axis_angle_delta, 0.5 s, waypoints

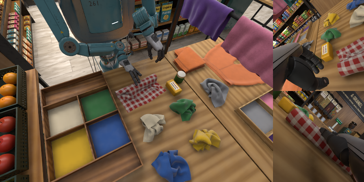R 380 54 736, 48 0 -88, 88 0 48, 31, tips 56 104 74, 27 145 95, 5 155 100. L 388 188 883, 8 4 -100, -88 -46 -9, 22, tips 15 -28 124, 21 -65 125, 4 -65 126. Base. Camera 822 -151 1379, -47 26 -85, 42 91 4

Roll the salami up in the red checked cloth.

right position: 1.7 -0.1 -0.2; rotation: -0.14 0.99 -0.08 0.4; gripper: 2.8; thumb: 0.0 0.0 0.0; index: 0.1 -0.3 0.4; middle: 0.0 -0.3 0.3
left position: 0.0 0.0 0.0; gripper: 2.2; index: 0.0 0.0 0.0; middle: 0.0 0.0 0.1
base: 0.0 0.0 0.0
